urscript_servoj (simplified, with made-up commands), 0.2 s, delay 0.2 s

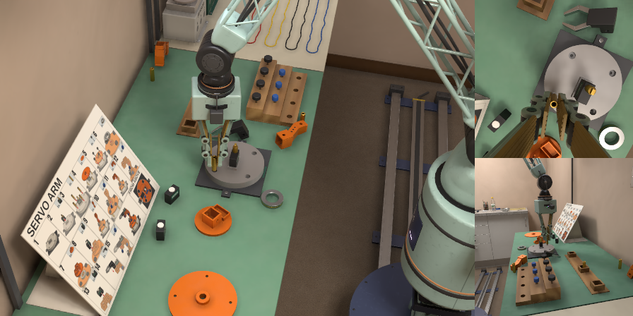R joints -1 34 117 1 28 75, 696 18 81, 0 1 -100, -97 -26 0, 13. Torso joints 55. Base. Camera 419 1253 1339, 12 -70 -71, -98 -21 4
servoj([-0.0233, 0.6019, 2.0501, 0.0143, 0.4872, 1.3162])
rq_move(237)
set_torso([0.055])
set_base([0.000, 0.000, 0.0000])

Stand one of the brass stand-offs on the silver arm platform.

servoj([-0.0226, 0.6127, 2.0577, 0.0209, 0.4673, 1.3122])
rq_move(255)
